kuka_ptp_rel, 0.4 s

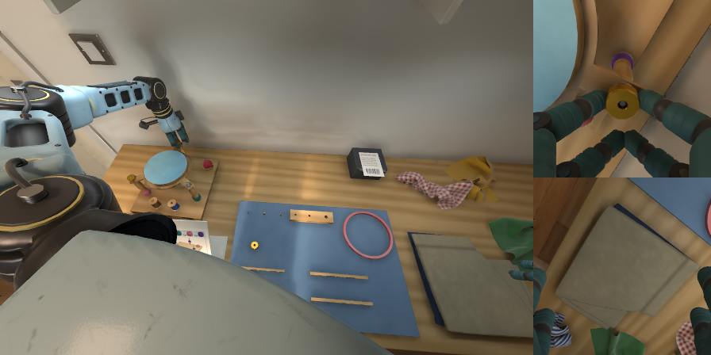R joints 86 94 -89 113 89 -87 -41, 377 -439 283, 0 0 -100, 50 87 0, 112, tips 19 -66 131, 19 66 131, -19 66 131, -19 -66 131. L joints 71 77 -97 65 101 -63 -145, 428 578 141, 5 -4 -100, 65 76 0, 20, tips 19 18 131, 19 -18 131, -19 -3 131, -19 8 131. Torso joints 810. Base. Head 29 57. Camera 112 34 717, 47 26 -84, 48 -88 0

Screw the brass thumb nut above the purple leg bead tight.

L: PTP_REL {A1 -0.75, A2 -0.03, A3 0.92, A4 -0.21, A5 0.55, A6 -0.56, A7 -8.11}
L: GRIP(5.1)
